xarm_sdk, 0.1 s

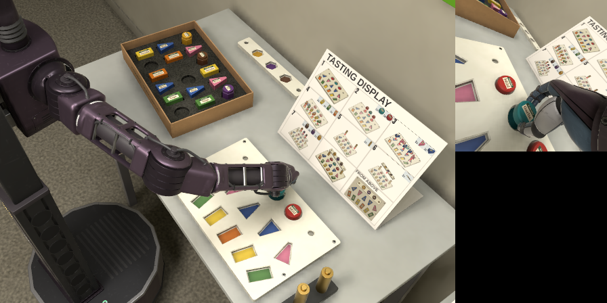R 405 -542 43, 0 0 -100, 94 35 0, 38, tips 12 14 104, 20 65 105, 5 65 105, -9 36 47, -18 35 43. Base. Camera -200 -978 1119, 43 45 -78, 73 -69 0
arm.set_servo_cartesian([405.3, -542.4, 43.2, -179.9, -0.1, 110.4])
arm.set_gripper_position(404)
arm.move_thumb(12.0, 14.3, 104.5)
arm.move_index(19.8, 65.2, 105.2)
arm.move_middle(5.3, 65.1, 105.4)
arm.move_ring(-8.7, 36.0, 46.9)
arm.move_little(-18.5, 35.2, 42.7)
base.move(0.0, 0.0, 0.0)

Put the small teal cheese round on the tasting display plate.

arm.set_servo_cartesian([404.5, -541.8, 35.9, -180.6, -0.5, 109.2])
arm.set_gripper_position(246)
arm.move_thumb(12.9, 32.1, 100.6)
arm.move_index(18.9, 56.8, 103.3)
arm.move_middle(5.3, 54.6, 102.2)
arm.move_ring(-8.8, 36.2, 46.8)
arm.move_little(-18.1, 35.2, 42.6)
